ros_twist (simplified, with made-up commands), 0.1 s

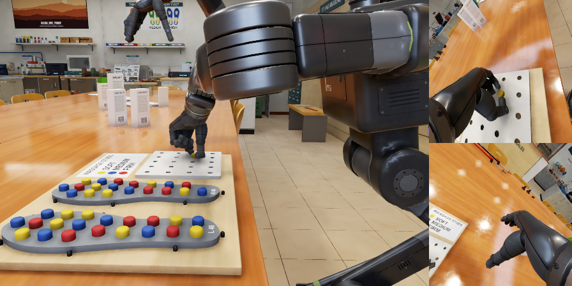R 582 -118 323, 0 0 -100, 100 0 0, 96, tips 15 -12 123, 21 106 124, 4 106 125, -13 107 122, -28 104 102. L 444 22 19, 0 0 -100, -54 84 0, 12, tips 17 -28 106, 18 -66 108, 6 -44 74, -10 -40 66, -21 -39 60. Camera 345 770 230, 6 -97 -22, -100 -6 1

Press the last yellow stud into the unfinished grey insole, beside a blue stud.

right_twist: {linear: {x: 0.000, y: 0.000, z: 0.000}, angular: {x: 0.00, y: 0.00, z: 0.00}}
right_gripper: {position: 0.096}
right_thumb: {thumb_x: 0.000, thumb_y: 0.000, thumb_z: 0.000}
right_index: {index_x: 0.000, index_y: 0.000, index_z: 0.000}
right_middle: {middle_x: 0.000, middle_y: 0.000, middle_z: 0.000}
right_ring: {ring_x: 0.000, ring_y: 0.000, ring_z: 0.000}
right_little: {little_x: 0.000, little_y: 0.000, little_z: 0.000}
left_twist: {linear: {x: 0.000, y: 0.000, z: 0.000}, angular: {x: 0.00, y: 0.00, z: 0.00}}
left_gripper: {position: 0.012}
left_thumb: {thumb_x: 0.000, thumb_y: 0.000, thumb_z: 0.000}
left_index: {index_x: 0.000, index_y: 0.000, index_z: 0.000}
left_middle: {middle_x: 0.000, middle_y: 0.000, middle_z: 0.000}
left_ring: {ring_x: 0.000, ring_y: 0.000, ring_z: 0.000}
left_little: {little_x: 0.000, little_y: 0.000, little_z: 0.000}
